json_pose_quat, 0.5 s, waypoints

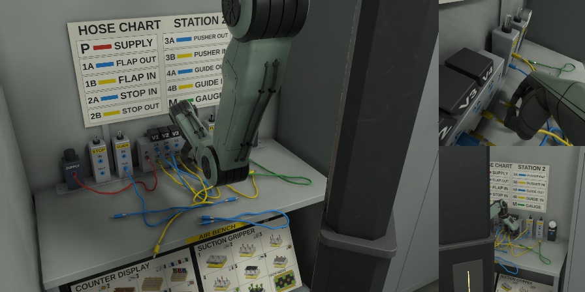R 418 -471 35, 38 -1 -92, -69 -67 -28, 0, tips 23 43 128, 25 66 131, 8 54 75, -14 52 67. Base. Camera -57 642 733, 28 -84 -46, -95 -32 0
{"arm": {"position": [0.418, -0.471, 0.035], "rotation": [0.073, -0.895, 0.402, -0.180], "gripper": 0.000, "thumb": [0.023, 0.043, 0.128], "index": [0.025, 0.066, 0.131], "middle": [0.008, 0.054, 0.075], "ring": [-0.014, 0.052, 0.067]}, "base": [0.000, 0.000, 0.000]}

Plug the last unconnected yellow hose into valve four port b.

{"arm": {"position": [0.422, -0.475, 0.034], "rotation": [0.073, -0.895, 0.402, -0.181], "gripper": 0.001, "thumb": [0.025, 0.058, 0.120], "index": [0.028, 0.052, 0.123], "middle": [0.008, 0.055, 0.073], "ring": [-0.014, 0.053, 0.065]}}
